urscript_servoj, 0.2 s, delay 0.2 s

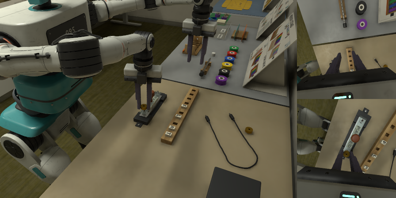R joints 102 2 -104 94 -78 76 -14, 381 57 64, 0 0 -100, 97 23 0, 25. L joints 97 52 -85 84 93 -101 -61, 515 331 156, 0 0 -100, 100 -7 0, 44. Torso joints 255. Base. Camera 661 -628 613, -29 77 -57, 94 35 0
servoj([1.7880, 0.0370, -1.8149, 1.6373, -1.3671, 1.3308, -0.2515]) # right
rq_move(205) # right
servoj([1.6941, 0.8996, -1.4838, 1.4597, 1.6249, -1.7631, -1.0708]) # left
rq_move(167) # left
set_torso([0.255])
set_base([0.000, 0.000, 0.0000])

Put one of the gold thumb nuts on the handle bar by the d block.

servoj([1.7832, 0.0366, -1.8191, 1.6384, -1.3727, 1.3261, -0.2499]) # right
rq_move(212) # right
